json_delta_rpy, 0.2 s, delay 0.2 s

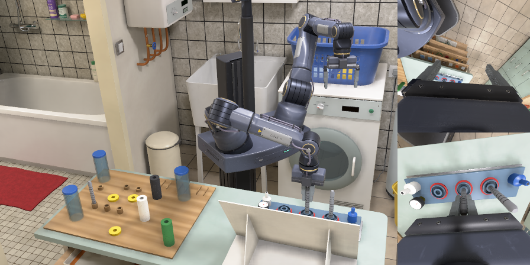R 538 -120 112, 0 0 -100, 76 64 0, 14. L 248 281 352, 16 -11 -98, 56 83 0, 110. Base. Camera 1595 -1024 1125, -80 37 -47, 46 89 -8

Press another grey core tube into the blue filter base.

{"right": {"position": {"x": -0.3, "y": -0.1, "z": 0.1}, "grip": 0.12}}
